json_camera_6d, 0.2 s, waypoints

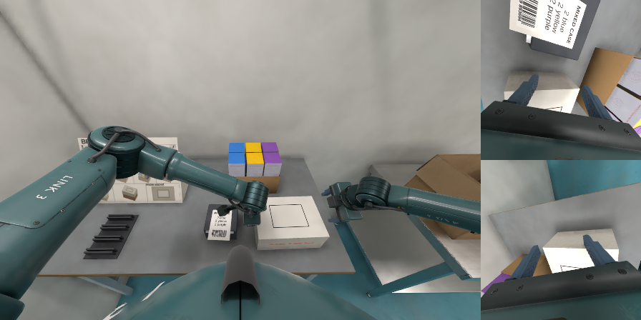R 321 170 581, -2 44 90, 4 90 -44, 82. L 30 179 572, -2 44 90, -3 -90 44, 82. Base. Head 0 42. Camera 648, 0 -74 -67
{"right": {"position": [0.321, 0.170, 0.581], "rotation": [0.999, -0.027, 0.036, 0.040, 0.899, -0.436], "gripper": 0.082}, "left": {"position": [0.030, 0.179, 0.572], "rotation": [-1.000, 0.016, -0.026, -0.026, -0.900, 0.436], "gripper": 0.082}, "base": [0.000, 0.000, 0.000], "head": [0.000, 0.731]}

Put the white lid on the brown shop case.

{"right": {"position": [0.319, 0.201, 0.609], "rotation": [0.999, -0.025, 0.033, 0.037, 0.899, -0.436], "gripper": 0.082}, "left": {"position": [0.032, 0.209, 0.599], "rotation": [-1.000, 0.015, -0.027, -0.025, -0.899, 0.437], "gripper": 0.082}, "base": [0.000, 0.000, 0.000], "head": [0.002, 0.731]}
